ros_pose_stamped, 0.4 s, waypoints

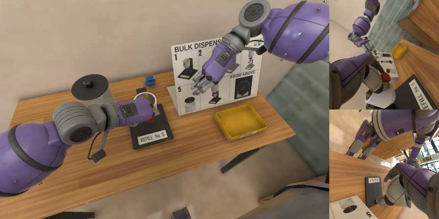R 402 -266 1019, 34 29 -89, -66 75 0, 33, tips 15 14 124, 15 80 125, 6 44 74, -10 40 66. L 378 -75 967, 35 -33 -88, 8 94 -33, 13, tips 15 -27 124, 15 -68 125, 6 -43 68, -10 -40 59. Base. Head -22 55. Camera 119 -27 1374, 54 -21 -82, -37 -93 0
right_pose: {position: {x: 0.4020, y: -0.2659, z: 1.0192}, orientation: {x: -0.341, y: 0.911, z: 0.080, w: 0.217}}
right_gripper: {position: 0.0333}
right_thumb: {thumb_x: 0.0152, thumb_y: 0.0137, thumb_z: 0.1243}
right_index: {index_x: 0.0148, index_y: 0.0804, index_z: 0.1250}
right_middle: {middle_x: 0.0059, middle_y: 0.0435, middle_z: 0.0739}
right_ring: {ring_x: -0.0098, ring_y: 0.0402, ring_z: 0.0659}
left_pose: {position: {x: 0.3783, y: -0.0751, z: 0.9666}, orientation: {x: 0.008, y: 0.969, z: -0.170, w: 0.181}}
left_gripper: {position: 0.0132}
left_thumb: {thumb_x: 0.0154, thumb_y: -0.0273, thumb_z: 0.1237}
left_index: {index_x: 0.0151, index_y: -0.0676, index_z: 0.1251}
left_middle: {middle_x: 0.0063, middle_y: -0.0434, middle_z: 0.0677}
left_ring: {ring_x: -0.0098, ring_y: -0.0403, ring_z: 0.0592}
base: {forward: 0.0000, left: 0.0000, turn_left: 0.000}
head: {pan: -0.380, tilt: 0.953}

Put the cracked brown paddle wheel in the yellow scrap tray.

right_pose: {position: {x: 0.4053, y: -0.2318, z: 1.0314}, orientation: {x: -0.278, y: 0.934, z: 0.049, w: 0.217}}
right_gripper: {position: 0.0251}
right_thumb: {thumb_x: 0.0152, thumb_y: 0.0197, thumb_z: 0.1243}
right_index: {index_x: 0.0148, index_y: 0.0754, index_z: 0.1249}
right_middle: {middle_x: 0.0058, middle_y: 0.0435, middle_z: 0.0740}
right_ring: {ring_x: -0.0098, ring_y: 0.0396, ring_z: 0.0661}
left_pose: {position: {x: 0.3752, y: -0.0734, z: 0.9675}, orientation: {x: 0.008, y: 0.968, z: -0.170, w: 0.182}}
left_gripper: {position: 0.0000}
left_thumb: {thumb_x: 0.0184, thumb_y: -0.0581, thumb_z: 0.1114}
left_index: {index_x: 0.0209, index_y: -0.0314, index_z: 0.1089}
left_middle: {middle_x: 0.0063, middle_y: -0.0439, middle_z: 0.0637}
left_ring: {ring_x: -0.0098, ring_y: -0.0413, ring_z: 0.0567}
base: {forward: -0.0001, left: -0.0001, turn_left: 0.000}
